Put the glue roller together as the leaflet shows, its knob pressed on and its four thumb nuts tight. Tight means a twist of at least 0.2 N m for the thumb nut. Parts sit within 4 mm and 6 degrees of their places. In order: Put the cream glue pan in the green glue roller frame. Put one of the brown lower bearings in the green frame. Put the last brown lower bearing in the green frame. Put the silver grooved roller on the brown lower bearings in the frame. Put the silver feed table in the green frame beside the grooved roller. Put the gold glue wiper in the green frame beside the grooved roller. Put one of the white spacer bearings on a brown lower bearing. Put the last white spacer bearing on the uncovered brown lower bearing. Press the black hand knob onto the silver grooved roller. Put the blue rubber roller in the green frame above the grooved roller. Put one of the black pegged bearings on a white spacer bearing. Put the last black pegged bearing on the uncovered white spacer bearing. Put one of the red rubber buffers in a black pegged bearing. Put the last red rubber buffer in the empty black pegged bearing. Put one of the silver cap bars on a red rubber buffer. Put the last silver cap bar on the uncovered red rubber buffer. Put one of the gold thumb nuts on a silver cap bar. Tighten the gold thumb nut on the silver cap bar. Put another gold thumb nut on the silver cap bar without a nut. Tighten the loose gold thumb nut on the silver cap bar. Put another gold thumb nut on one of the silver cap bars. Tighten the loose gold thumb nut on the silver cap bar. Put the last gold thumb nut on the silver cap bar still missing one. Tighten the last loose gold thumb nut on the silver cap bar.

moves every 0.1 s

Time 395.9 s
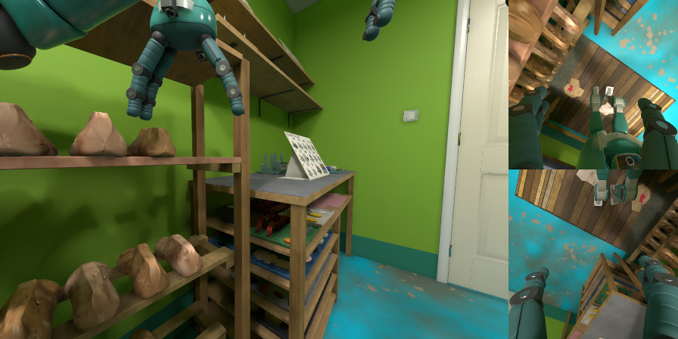C504 R549457300500600500401500511126t500425646i512574647m488574647e609434273 L471478313500600500599500489126t500575645i512426647m488426647e404454308 E507504

hold
B500499500
B501496500
B503492500
B504487500
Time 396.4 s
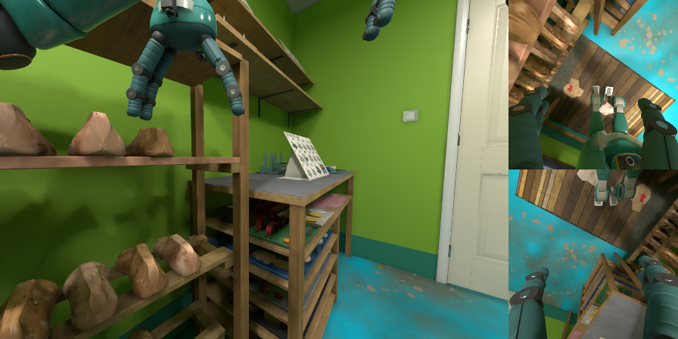C504 R549457300500600500401500511126t500425646i512574647m488574647e610434273 L471478313500600500599500489126t500575645i512426647m488426647e405454309 E507504

B506483500
B507480500
B508477500
B508474501
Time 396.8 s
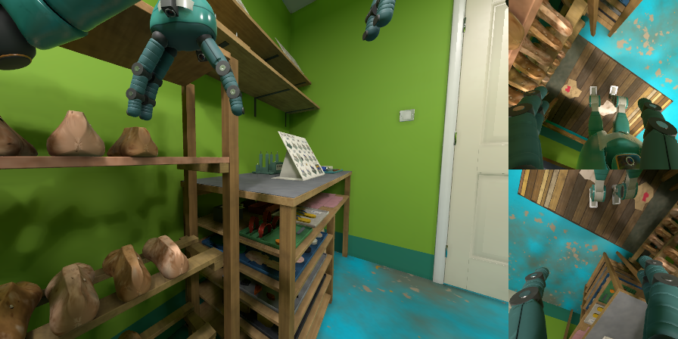C504 R549457300500600500401500511126t500425646i512574647m488574647e610434273 L471478313500600500599500489126t500575645i512426647m488426647e406454309 E507504

B509471501
B510468500
B511466500
B512464501
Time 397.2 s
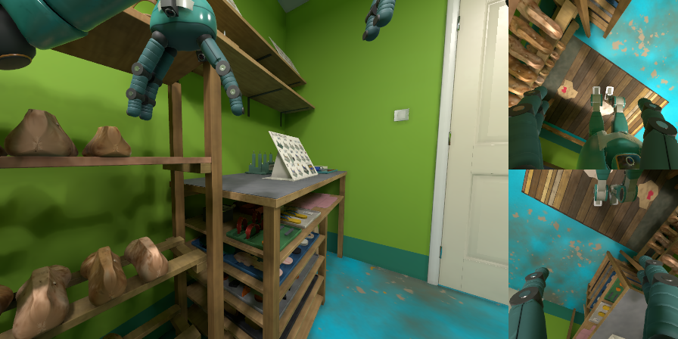C504 R549457300500600500401500511126t500425646i512574647m488574647e609434273 L471478313500600500599500489126t500575645i512426647m488426647e404454308 E507504

B513463501
B512463500
B512462500
B512462500
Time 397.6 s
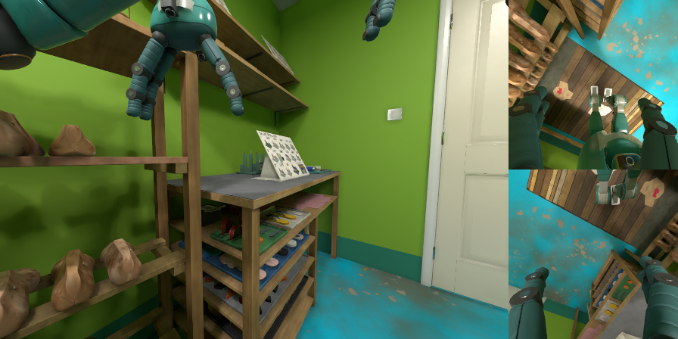C504 R549457300500600500401500511126t500425646i512574647m488574647e609434273 L471478313500600500599500489126t500575645i512426647m488426647e404454308 E507504

B513462501
B512464501
B511465500
B511467500
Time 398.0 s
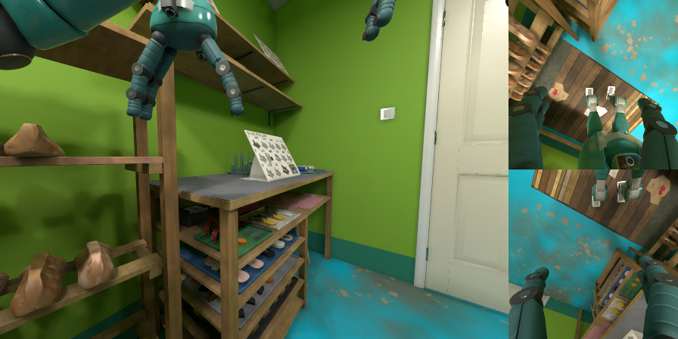C504 R549457300500600500401500511126t500425646i512574647m488574647e609434273 L471478313500600500599500489126t500575645i512426647m488426647e404454308 E507504

B510469500
B509472500
B508475500
B507478501
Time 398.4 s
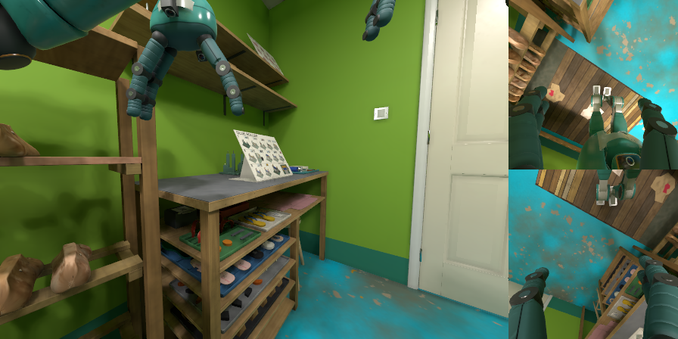C504 R549457300500600500401500511126t500425646i512574647m488574647e609434273 L471478313500600500599500489126t500575645i512426647m488426647e404454308 E507504

B506482501
B505486500
B504489500
B502493500
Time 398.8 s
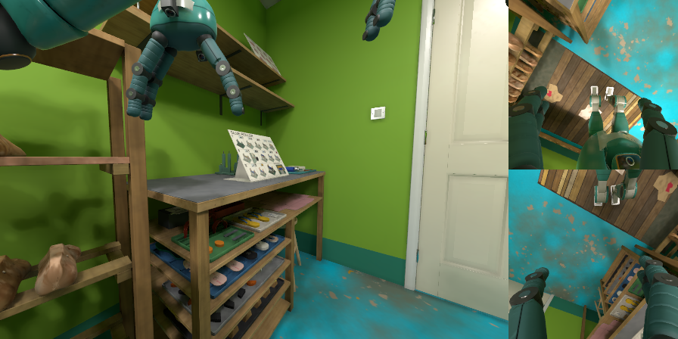C504 R549457300500600500401500511126t500425646i512574647m488574647e609434273 L471478313500600500599500489126t500575645i512426647m488426647e404454308 E507504

hold
B502499500
B506497500
B510495500
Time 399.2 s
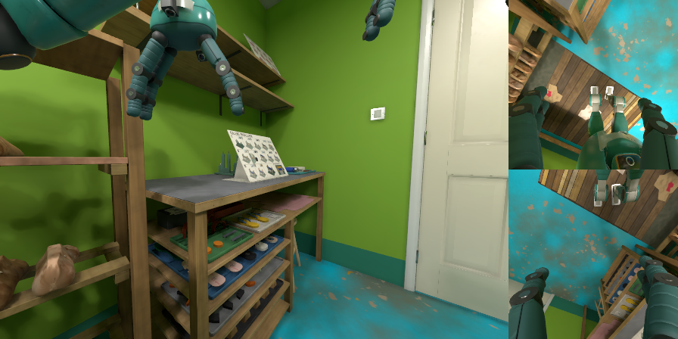C504 R549457300500600500401500511126t500425646i512574647m488574647e609434273 L471478313500600500599500489126t500575645i512426647m488426647e405454309 E507504

B514493500
B519490501
B523488501
B526487501
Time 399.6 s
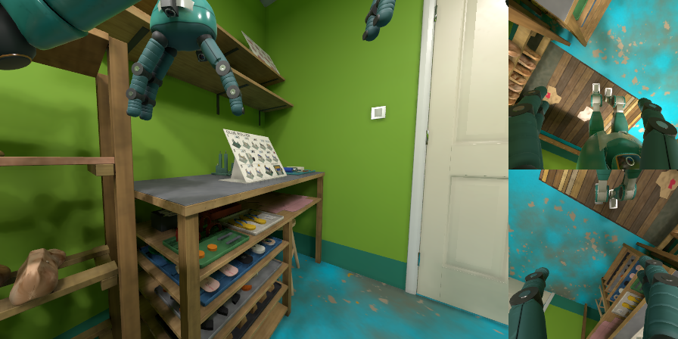C504 R549457300500600500401500511126t500425646i512574647m488574647e609434273 L471478313500600500599500489126t500575645i512426647m488426647e404454309 E507504

B529485500
B533483500
B537481501
B541479501
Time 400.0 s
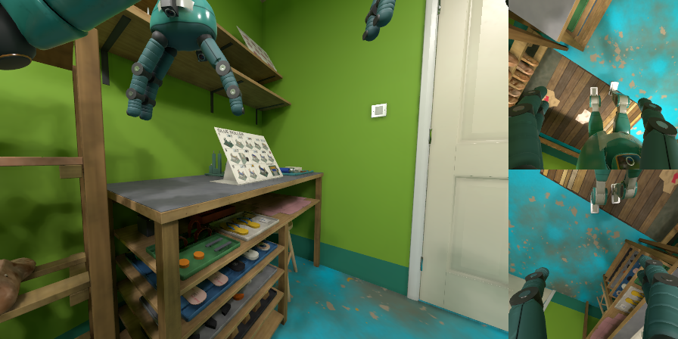C504 R549457300500600500401500511126t500425646i512574647m488574647e609434273 L471478313500600500599500489126t500575645i512426647m488426647e404454309 E507504

B544478501
B546477501
B549475501
B552473501
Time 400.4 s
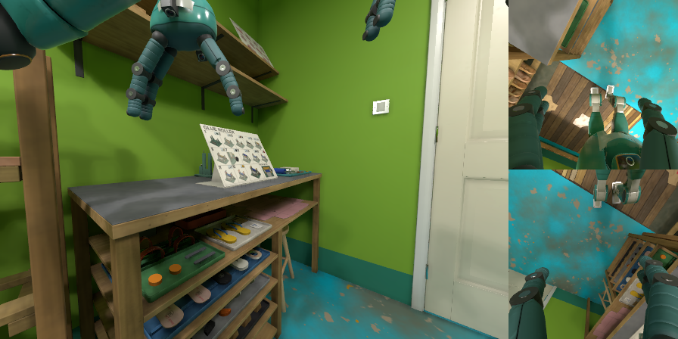C504 R549457300500600500401500511126t500425646i512574647m488574647e609434273 L471478313500600500599500489126t500575645i512426647m488426647e404454309 E507504

B555472501
B557471501
B559470501
B561469501
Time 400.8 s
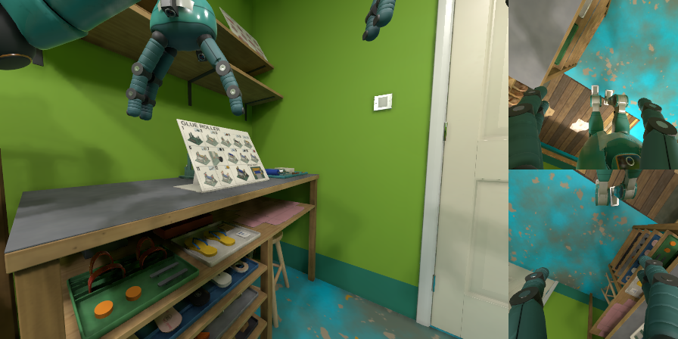C504 R549457300500600500401500511126t500425646i512574647m488574647e609434273 L471478313500600500599500489126t500575645i512426647m488426647e404454309 E507504

B562468502
B564467502
B565467501
B566467501
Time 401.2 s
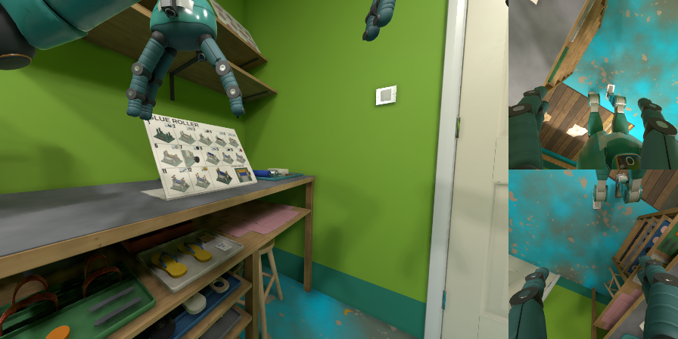C504 R549457300500600500401500511126t500425646i512574647m488574647e609434273 L471478313500600500599500489126t500575645i512426647m488426647e404454309 E507504

B566467501
B566466502
B566466502
B566466501
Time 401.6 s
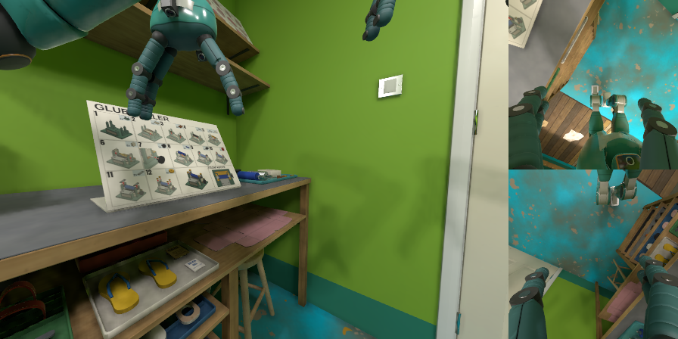C504 R549457300500600500401500511126t500425646i512574647m488574647e611434276 L471478313500600500599500489126t500575645i512426647m488426647e407454312 E507504

B566466501
B566467501
B565467502
B564467501
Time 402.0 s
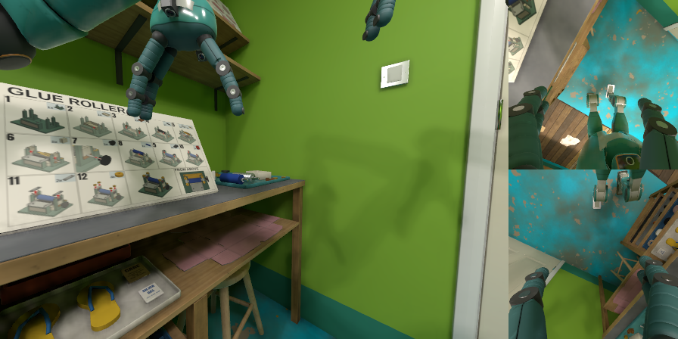C504 R549457300500600500401500511126t500425646i512574647m488574647e609434273 L471478313500600500599500489126t500575645i512426647m488426647e404454308 E507504

B562469501
B560470501
B558470502
B557471501
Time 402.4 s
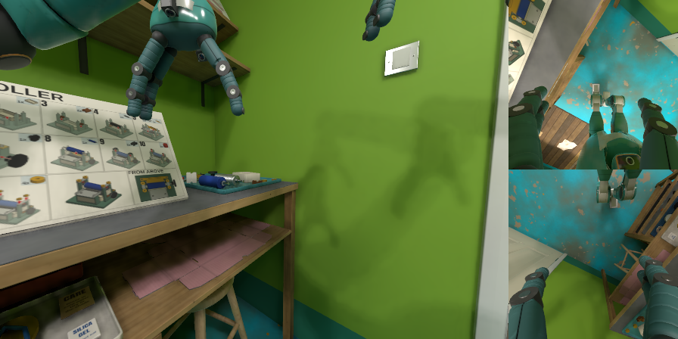C504 R549457300500600500401500511126t500425646i512574647m488574647e611434276 L471478313500600500599500489126t500575645i512426647m488426647e406454311 E507504

B555472501
B552474501
B548475501
B546477501
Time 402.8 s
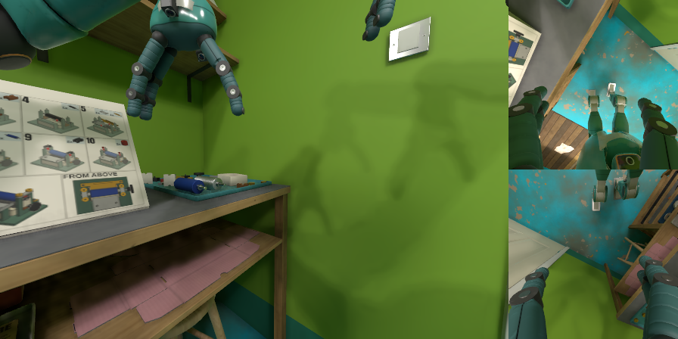C504 R549457300500600500401500511126t500425646i512574647m488574647e609434273 L471478313500600500599500489126t500575645i512426647m488426647e404454308 E507504

B543478501
B540480501
B536482501
B532483501
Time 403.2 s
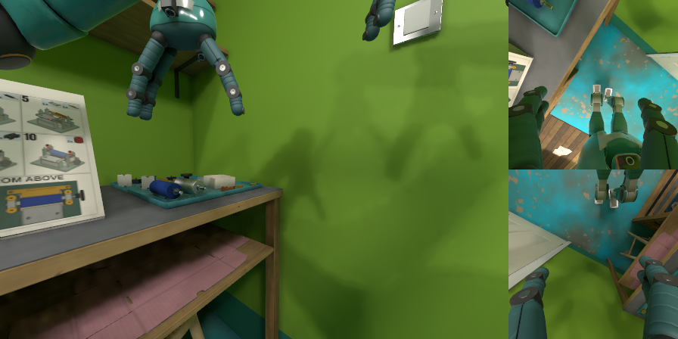C504 R549457300500600500401500511126t500425646i512574647m488574647e609434272 L471478313500600500599500489126t500575645i512426647m488426647e404454308 E507504

B528485500
B525487500
B522489501
B518491501
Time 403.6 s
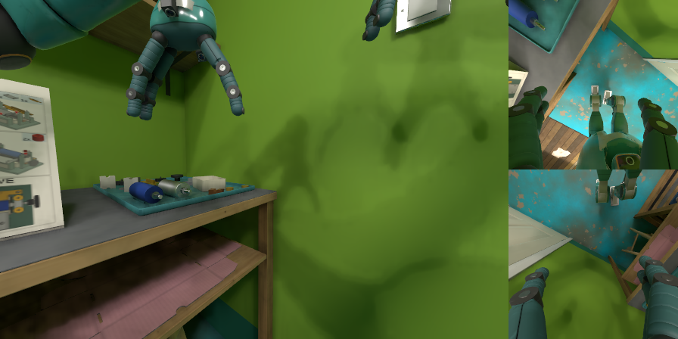C504 R549457300500600500401500511126t500425646i512574647m488574647e609434273 L471478313500600500599500489126t500575645i512426647m488426647e404454308 E507504

B513493500
B509496500
B505498500
hold
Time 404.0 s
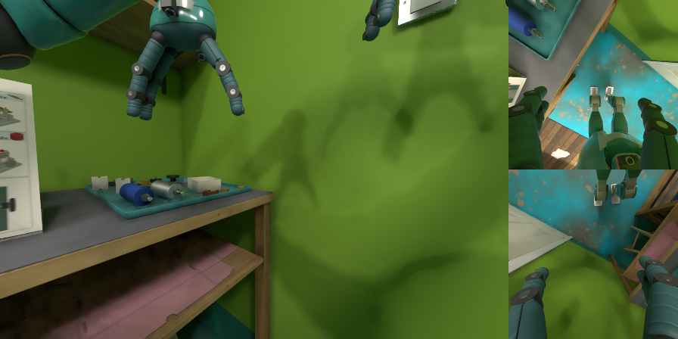C504 R549457300500600500401500511126t500425646i512574647m488574647e609434273 L471478313500600500599500489126t500575645i512426647m488426647e404454308 E507504

hold
hold
hold
hold
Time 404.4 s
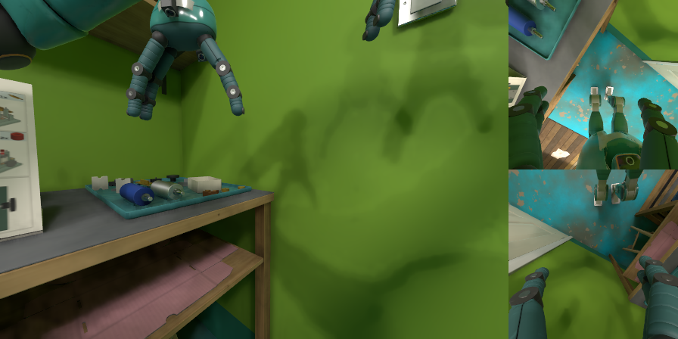C504 R549457300500600500401500511126t500425646i512574647m488574647e609434273 L471478313500600500599500489126t500575645i512426647m488426647e404454308 E507504

R500498500 L500498500
R500493499e500493499 L500493499e500493499
R500485499501500500500e500485497 L500485499501500500500e500485497
R500478499e499478496 L500478500e500478496
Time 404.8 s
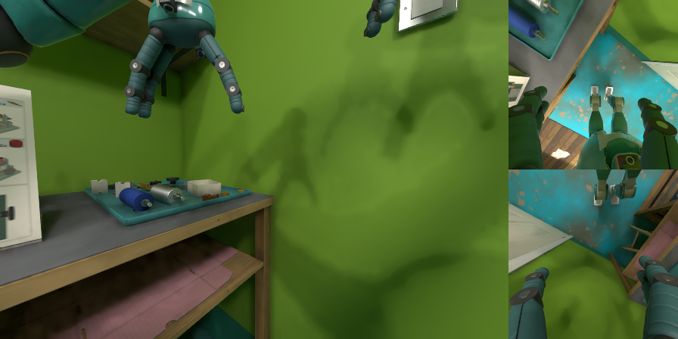C504 R549456299500600501401500511126t500425646i512574647m488574647e609435272 L471477312500600501599500489126t500575645i512426647m488426647e404454307 E507504

R500474499e497476496 L500474499e501475496
R500473499e497477497 L500473499e501476496
R500476499e497478497 L500476500e501478496
R500479500501500500500e498479496 L500479500501500500500e500479495
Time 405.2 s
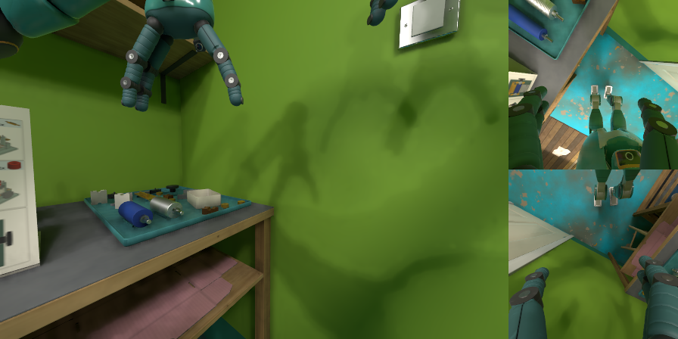C504 R549454298500600501401500511126t500425646i512574647m488574647e607434269 L470475311500600501599500489126t500575645i512426647m488426647e405453304 E507504

R500481500e498481497 L500481499e500481495
R499480499e498480496 L500480500e500480495
R500482499e498481496 L500482500e500481494
R500482500e498482496 L500482500e500482494
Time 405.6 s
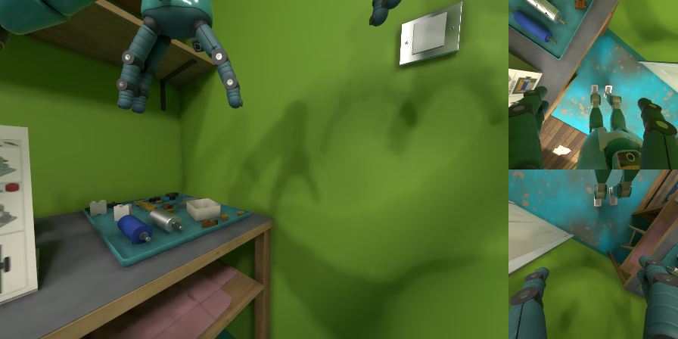C504 R549455296500600502401500511126t500425646i512574647m488574647e606435266 L470477309500600502599500489126t500575645i512426647m488426647e405454301 E507504

R500482500e498481495 L500481500e500481493
R500485501e498483495 L500485500e500483492
R500489502499500500500e498483494 L500490501499500500500e499485490
R500497503e499490495 L501498502e499492493
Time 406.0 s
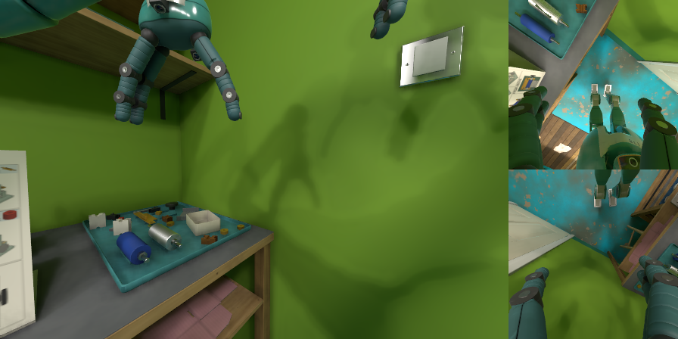C504 R548460295500600501401500511126t500425646i512574647m488574647e605439262 L470482308500600501599500489126t500575645i512426647m488426647e405458296 E507504

R501503503499500500500 L501503502499500500500
hold
hold
hold
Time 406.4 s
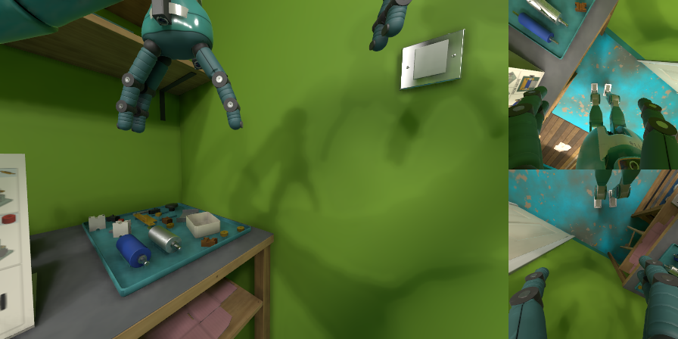C504 R549462296500600500401500511126t500425646i512574647m488574647e605439262 L470484309500600500599500489126t500575645i512426647m488426647e405458296 E507504

hold
E510501
E535503
E569507
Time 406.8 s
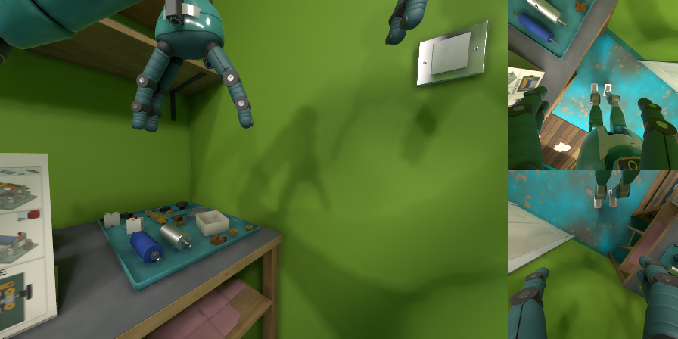C504 R552462294500600500401500516126t500425646i512574647m488574647e607438257 L474483310500600500599500484126t500575645i512426647m488426647e408458300 E509504

E599510
E615511
R500500500 E611511
E588509
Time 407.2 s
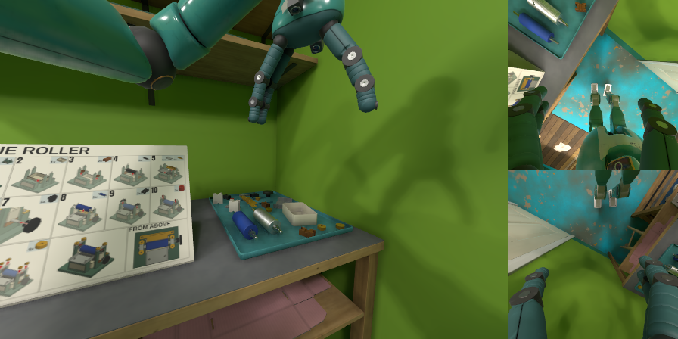C507 R577461259500600500421500561126t500425646i512574647m488574647e607437200 L516482310500600500579500439126t500575645i512426647m488426647e453457333 E538507

E554505
hold
hold
hold
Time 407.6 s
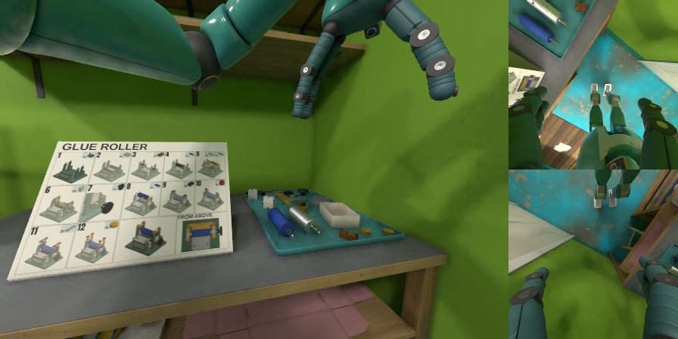C507 R580461248500600500430500571126t500425646i512574647m488574647e603437185 L527482307500600500570500429126t500575645i512426647m488426647e468457338 E546508

hold
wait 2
R501511499t500505500i500495500m500495500e501501494 L498500509500495500500e490495502
R503525498500501500500t500512500i500488500m500488500e503506489 L495501519500489500500e480488503
R505540496500502500500t500511500i500489500m500489500e507515485 L490501533500485500500e469482503
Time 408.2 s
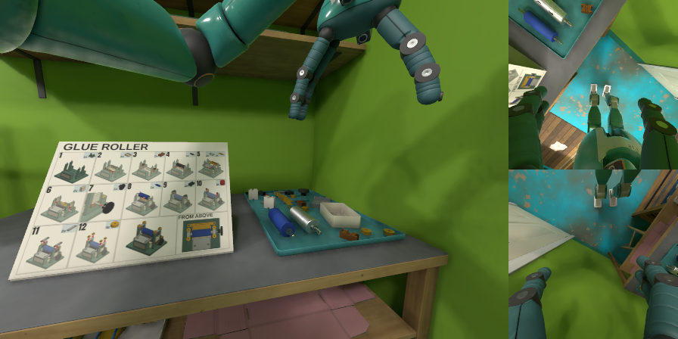C507 R581466247500600500430500572119t500431646i512568647m488568647e603438183 L526482311500600500576500435126t500575645i512426647m488426647e464454338 E546508

R506553494500502500500t500510499i500490499m500490499e509522482 L487503545500481500500e462479502
R508569492500502500500t500507500i500489500m500489500e509529479 L485507553500475500500e461482501
R509581491500503500500t500506500i500489500m500489500e509533478 L484512555500471500500e467493501
R510583489500503500500t500505500i500488500m500488500e507533478 L484516556500470499500
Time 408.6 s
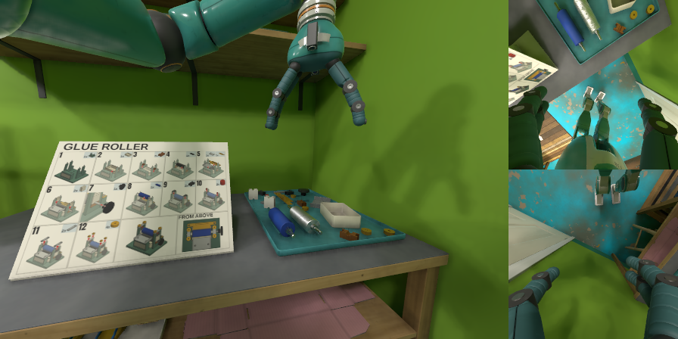C507 R584495244500600500433500574094t500442646i512554647m488554647e607450174 L520485332500600500594500465126t500575645i512426647m488426647e449448339 E546508

R509582486500503500500t500506500i500489500m500489500e505533478 L483520556500472500500
R503582483501503500500t500507500i500489500m500489500e503532478 L485520551501475500500
R498585479501503500500t500508500i500488500m500488500e501533482 L488519545501478500500
R495586476500503500500t500509500i500488500m500488500e500534484 L491516533501483500500
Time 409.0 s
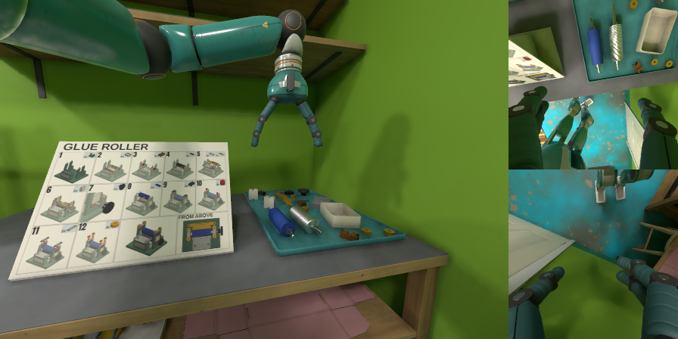C507 R586532237500600500437500577073t500450646i512540647m488540647e609465166 L513494354500600499600500503126t500575645i512426647m488426647e442451340 E546508

R495583473500503500500t500509500i500488500m500488500e498534484 L495510521501489500500
R492579466501503500500t500509500i500488500m500488500e495534480 L498505510501495500500
R487576460501503500500t500509500i500495500m500495500e493534478 L500502503
R483572459501503500500t500512500i500495500m500495500e492532480 L500499500
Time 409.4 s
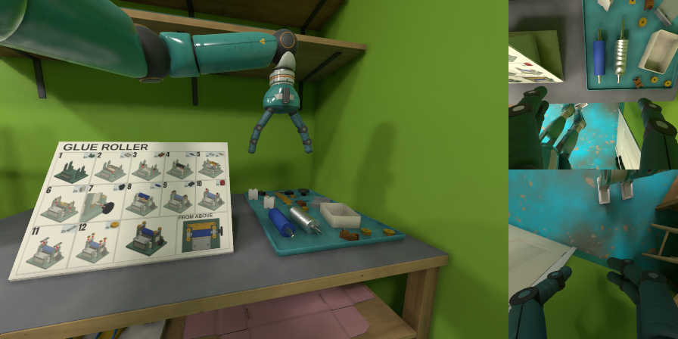C507 R582567222500600500440500580049t500461646i512527647m488527647e607480158 L512497360500600500599500514126t500575645i512426647m488426647e441453340 E546508

R479571459500503500500t500512500 L500499499500500500500
R474568457500504499500t500503499i500496499m500496499 L500500500
R469564454500504499500t500511496i500490497m500490497
R465562451500504500500t500504499i500498499m500498499
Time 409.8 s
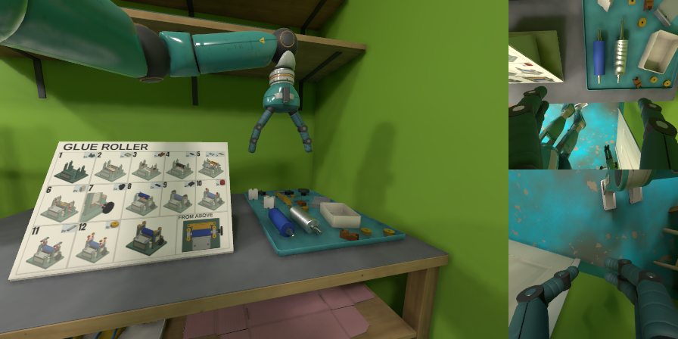C507 R571597203500600499445500583033t500471645i512522646m488522646e602496150 L512497360500600500599500514126t500575645i512426647m488426647e441452340 E546508

R465558450501504500500t500511498i500495499m500495499
R463557447501504499500t500499502i500505502m500505502
R462556447500503499500
R462556448500503500500i500505501m500505501
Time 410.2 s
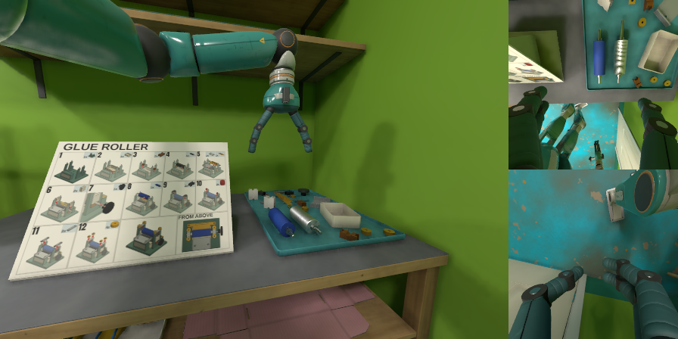C507 R555623180500600499450500586029t500476645i512522647m488522647e590513139 L512497360500600500599500514126t500575645i512426647m488426647e441452340 E546508

R463556449501503500500i500502500m500502500e463533480
R461555448501503500500e458533482
R460554448500503500500
R461554450500503499500
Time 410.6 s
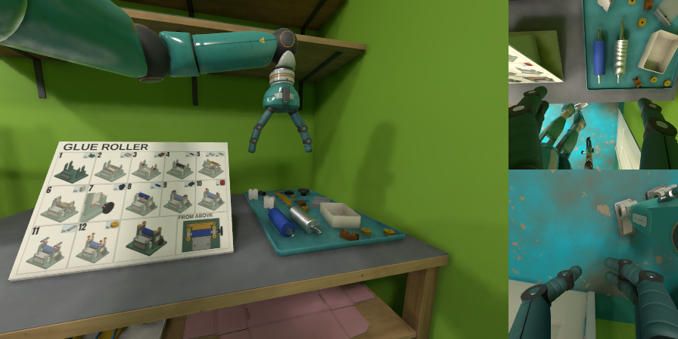C507 R538647157499600500454500589033t500474646i512524647m488524647e571527131 L512497360500600500599500514126t500575645i512426647m488426647e441452340 E546508

R465553454500503499500
R470548459500503500500
R476540465500502500500
R483528473
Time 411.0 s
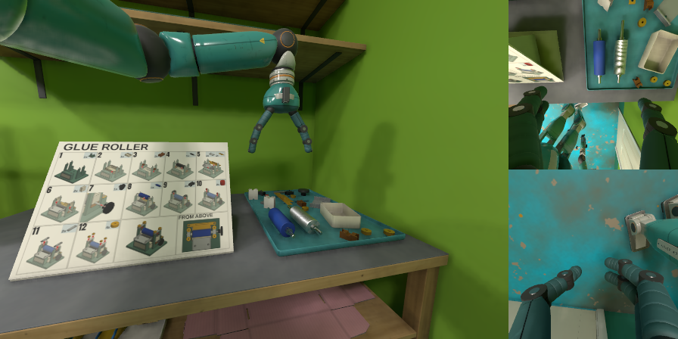C507 R525668140499600501458499591033t500474646i512524647m488524647e547539129 L512497360500600500599500514126t500575645i512426647m488426647e441452340 E546508

R489518481499501499500
R495508490
R499502497
R501500500500500500500
